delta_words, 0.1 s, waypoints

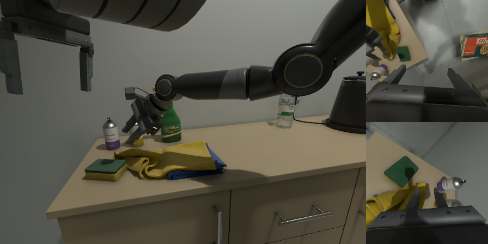R -180 194 528, -70 69 19, -39 -59 71, 36. L -226 20 324, -15 99 -4, -37 -9 -92, 110. Camera 286, -1 29 96, 100 4 0

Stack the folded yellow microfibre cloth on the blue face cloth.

R left 1 tipaway 0 L away 1 tipaway 0
